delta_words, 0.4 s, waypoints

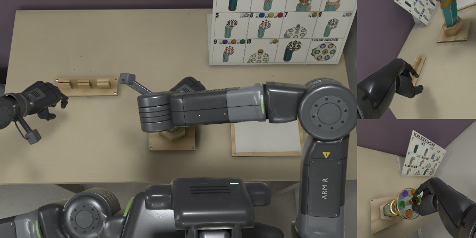R 20 864 319, 0 100 0, 65 -1 76, 8, tips 10 30 125, 19 63 126, 6 44 70, -10 41 62, -21 41 56. L -328 963 333, -1 100 0, -66 -1 -76, 13, tips 15 -27 125, 15 -67 125, 7 -44 74, -10 -40 66, -21 -39 60. Base. Camera 1091, 1 95 31, 100 -1 0

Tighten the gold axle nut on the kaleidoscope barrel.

R up 1 open 5t506496499i496505500m500500500r500500500l500500499 L right 0 close 1t500500499i500501500m500500500r500500500l499499499 B500500500
